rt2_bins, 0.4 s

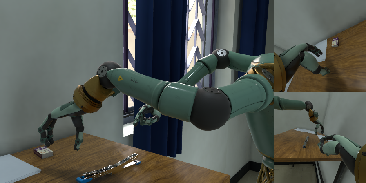R 347 228 46, -37 60 -71, 48 78 41, 0, tips 28 65 79, 24 92 102, 4 33 54. L 405 479 66, 14 0 -99, -85 -51 -12, 51, tips 13 -8 104, 20 -71 105, 5 -73 105. Camera -118 864 291, 62 -77 -16, -78 -62 0

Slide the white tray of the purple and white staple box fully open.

0 129 124 133 143 183 121 255 128 128 128 128 128 128 128 128 128 152 122 127 103 113 179 154 128 128 128 128 131 128 128 130 128
